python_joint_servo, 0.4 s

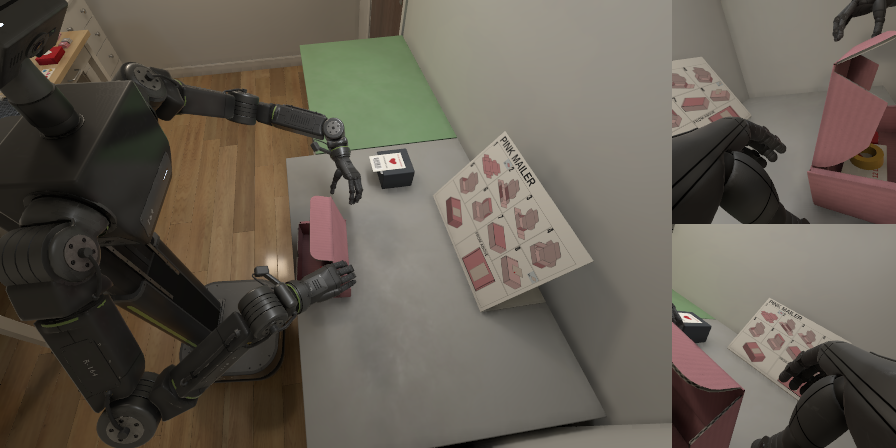R joints 6 38 -12 125 46 -52 16, 493 -153 214, 26 41 -87, 86 30 40, 58, tips 13 4 105, 18 74 105, 3 75 105, -10 76 102, -23 77 91. L joints 38 41 -45 73 111 -58 -41, 532 162 110, -24 -51 -82, -67 70 -24, 72, tips 12 3 104, 18 -82 105, 3 -81 105, -11 -82 102, -23 -80 90. Torso joints 841. Base. Camera 503 -453 867, 1 56 -83, 100 -5 -3
right.servo_j([0.112, 0.671, -0.212, 2.176, 0.809, -0.909, 0.273])
right.gripper.move(0.058)
right.move_thumb(0.013, 0.004, 0.105)
right.move_index(0.018, 0.074, 0.105)
right.move_middle(0.003, 0.075, 0.105)
right.move_ring(-0.010, 0.076, 0.102)
right.move_little(-0.023, 0.077, 0.091)
left.servo_j([0.655, 0.715, -0.786, 1.271, 1.938, -1.019, -0.717])
left.gripper.move(0.072)
left.move_thumb(0.012, 0.003, 0.104)
left.move_index(0.018, -0.082, 0.105)
left.move_middle(0.003, -0.081, 0.105)
left.move_ring(-0.011, -0.082, 0.102)
left.move_little(-0.023, -0.080, 0.090)
torso.move(0.841)
base.move(0.000, 0.000, 0.000)

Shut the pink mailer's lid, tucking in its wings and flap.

right.servo_j([0.150, 0.499, -0.308, 2.398, 0.212, -1.179, 0.457])
right.move_thumb(0.012, 0.005, 0.105)
right.move_index(0.018, 0.075, 0.105)
right.move_middle(0.003, 0.076, 0.105)
right.move_little(-0.023, 0.076, 0.091)
left.servo_j([0.711, 0.579, -0.833, 1.098, 1.884, -1.061, -0.814])
left.gripper.move(0.073)
left.move_thumb(0.012, 0.004, 0.104)
left.move_index(0.017, -0.082, 0.105)
left.move_middle(0.003, -0.083, 0.105)
left.move_little(-0.023, -0.083, 0.088)
